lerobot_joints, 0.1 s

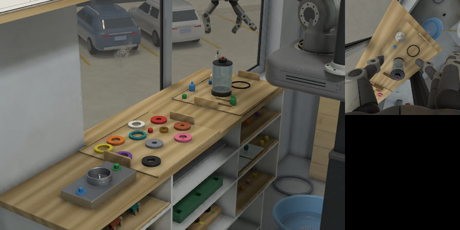R joints 20 54 -30 67 4 77 70, 614 -407 235, -1 0 -100, -78 -62 1, 84, tips 0 -62 176, 30 119 162, 0 45 178, -30 119 162. Torso joints 905. Base. Camera -487 1555 812, 52 -76 -39, -82 -57 1
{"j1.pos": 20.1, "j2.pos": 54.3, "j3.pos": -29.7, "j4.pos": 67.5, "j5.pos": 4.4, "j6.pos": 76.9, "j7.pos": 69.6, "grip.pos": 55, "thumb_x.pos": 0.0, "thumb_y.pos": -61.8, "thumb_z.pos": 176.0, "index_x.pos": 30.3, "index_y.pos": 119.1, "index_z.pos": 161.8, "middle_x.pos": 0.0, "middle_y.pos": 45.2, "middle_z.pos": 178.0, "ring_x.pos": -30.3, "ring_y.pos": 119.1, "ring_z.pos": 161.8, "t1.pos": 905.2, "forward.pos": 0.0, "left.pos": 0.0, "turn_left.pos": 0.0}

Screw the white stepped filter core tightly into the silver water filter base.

{"j1.pos": 22.7, "j2.pos": 59.4, "j3.pos": -27.0, "j4.pos": 62.6, "j5.pos": 4.9, "j6.pos": 74.9, "j7.pos": 64.3, "grip.pos": 48, "thumb_x.pos": 0.0, "thumb_y.pos": -51.7, "thumb_z.pos": 176.0, "index_x.pos": 30.3, "index_y.pos": 124.3, "index_z.pos": 156.6, "middle_x.pos": 0.0, "middle_y.pos": 42.7, "middle_z.pos": 178.0, "ring_x.pos": -30.3, "ring_y.pos": 124.3, "ring_z.pos": 156.6, "t1.pos": 905.2, "forward.pos": 0.0, "left.pos": 0.0, "turn_left.pos": 0.0}
